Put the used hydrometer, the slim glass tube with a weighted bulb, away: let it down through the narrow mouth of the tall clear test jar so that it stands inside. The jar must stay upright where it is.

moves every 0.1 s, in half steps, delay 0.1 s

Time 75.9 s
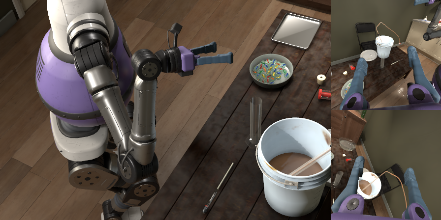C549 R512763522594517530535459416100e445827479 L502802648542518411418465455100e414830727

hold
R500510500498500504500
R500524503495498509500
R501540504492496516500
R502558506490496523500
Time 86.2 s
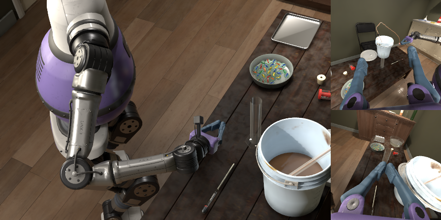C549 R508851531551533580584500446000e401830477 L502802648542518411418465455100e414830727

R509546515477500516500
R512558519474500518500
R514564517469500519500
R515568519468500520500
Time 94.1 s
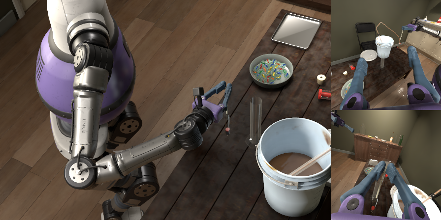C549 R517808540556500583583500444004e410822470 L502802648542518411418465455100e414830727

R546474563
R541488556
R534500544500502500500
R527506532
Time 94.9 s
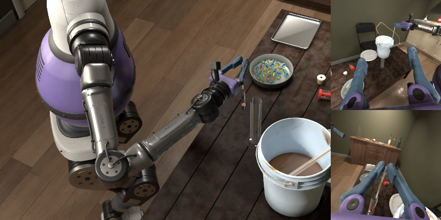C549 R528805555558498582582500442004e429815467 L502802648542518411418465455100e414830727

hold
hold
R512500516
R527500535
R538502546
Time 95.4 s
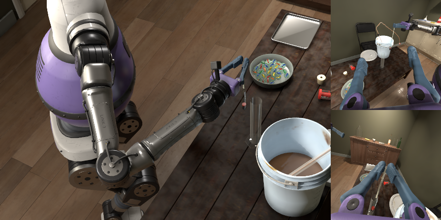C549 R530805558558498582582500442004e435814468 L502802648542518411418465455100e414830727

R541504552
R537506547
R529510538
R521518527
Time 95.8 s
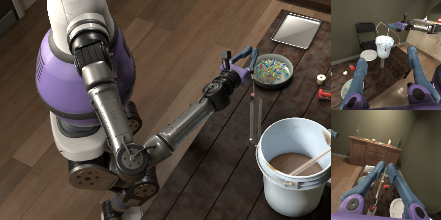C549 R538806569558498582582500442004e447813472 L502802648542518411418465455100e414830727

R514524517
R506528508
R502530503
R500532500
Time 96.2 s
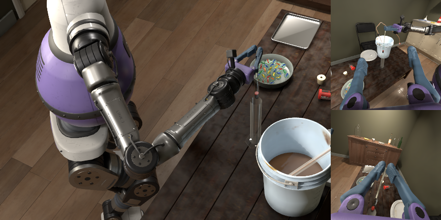C549 R541811572558498582582500442004e448818475 L502802648542518411418465455100e414830727

R500534500
R500544500
R500554500
R498566501
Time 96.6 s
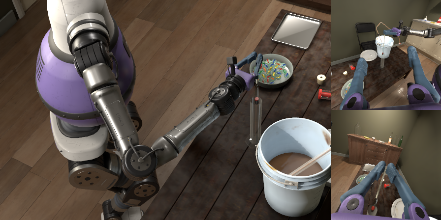C549 R541820572558498582582500442004e445827479 L502802648542518411418465455100e414830727

R500574500
R500578500
R500580500
R500580500
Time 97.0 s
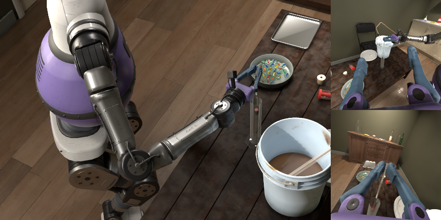C549 R541836572558498582582500442004e439840488 L502802648542518411418465455100e414830727

R500580500
R500580500
R500578500
R500566500
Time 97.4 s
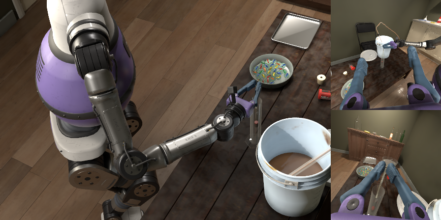C549 R541854572558498582582500442004e434850498 L502802648542518411418465455100e414830727

R501552502
R500536500
R500526500
R500518500
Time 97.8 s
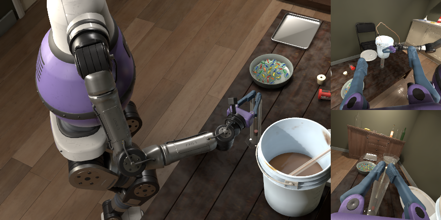C549 R541865572558498582582500442004e433853503 L502802648542518411418465455100e414830727

R500510500
R500504500
R500502500
hold
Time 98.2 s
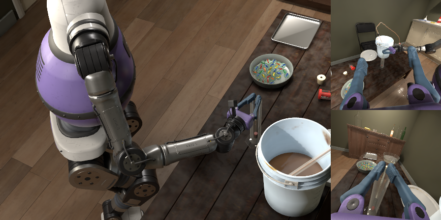C549 R541867572558498582582500442004e433853504 L502802648542518411418465455100e414830727

hold
R500500500500500500514
R500500500500500500509
hold
hold
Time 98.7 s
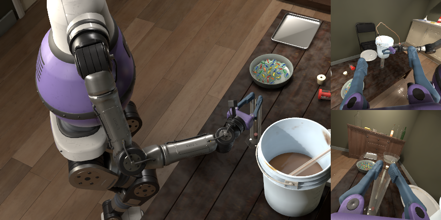C549 R541867572558498582582500442015e433853504 L502802648542518411418465455100e414830727

R500494500
R499484498
R496468495
R494452492
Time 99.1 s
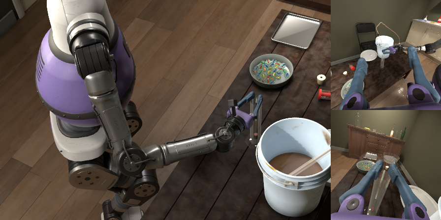C549 R541864572558498582582500442015e433852502 L502802648542518411418465455100e414830727

R489440483500500500522
R481430472
R473430462500500500540
R467434455502500499525
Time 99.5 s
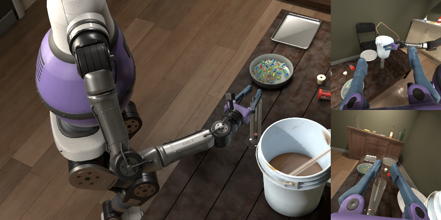C549 R537850567558499581581500442045e431845490 L502802648542518411418465455100e414830727

R468444456502500499505
R475460464
R484478477
R494492492
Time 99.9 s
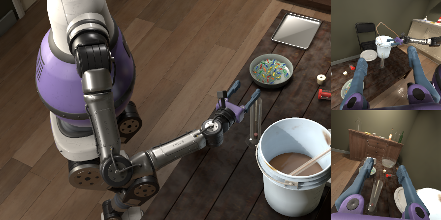C549 R531840558558499581581500442060e425839482 L502802648542518411418465455100e414830727

hold
hold
hold
hold
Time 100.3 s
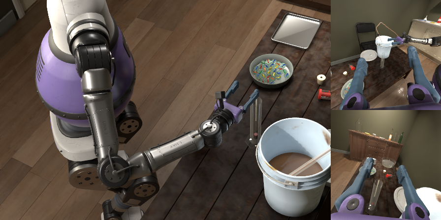C549 R531839558558498581581500442060e425839483 L502802648542518411418465455100e414830727

hold
hold
hold
hold
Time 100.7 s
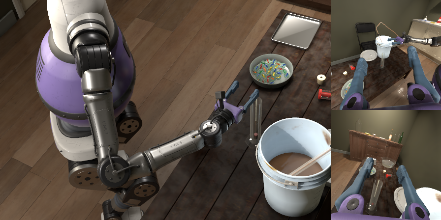C549 R531839558558498581581500442060e425839483 L502802648542518411418465455100e414830727

hold
hold
hold
hold
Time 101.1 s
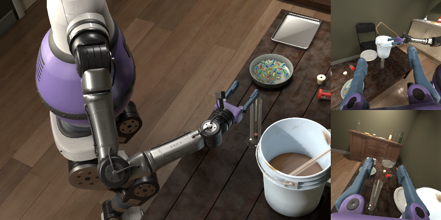C549 R531839558558498581581500442060e425839483 L502802648542518411418465455100e414830727

done
